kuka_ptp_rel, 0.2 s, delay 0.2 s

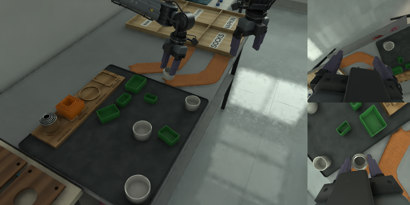R joints -20 42 -42 123 24 -91 108, 229 -274 94, 8 -31 -95, -97 -22 -1, 51. L joints 13 -6 -43 101 11 -115 33, 390 -39 231, 0 0 -100, 0 -100 0, 94. Torso joints 595. Base. Camera 992 -665 744, -65 28 -71, 39 92 0

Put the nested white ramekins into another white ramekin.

R: PTP_REL {A1 5.98, A2 -2.37, A3 -0.97, A4 -3.59, A5 -3.81, A6 -0.33, A7 -3.85}
R: GRIP(44.6)
